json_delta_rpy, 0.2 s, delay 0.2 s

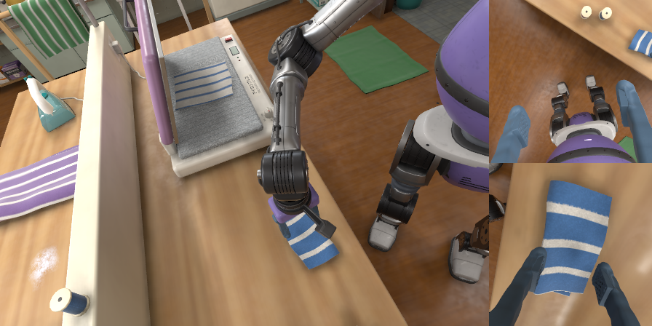R 462 -375 60, -6 4 -100, 77 -63 -7, 56. L 511 -53 391, 0 0 -100, 0 -100 0, 100. Camera 700 -249 657, -45 -42 -79, -46 87 -20

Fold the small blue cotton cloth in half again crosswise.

{"right": {"position": {"x": -0.3, "y": 0.2, "z": -0.2}, "rotation": {"roll": -0.1, "pitch": 0.1, "yaw": 21.9}}}
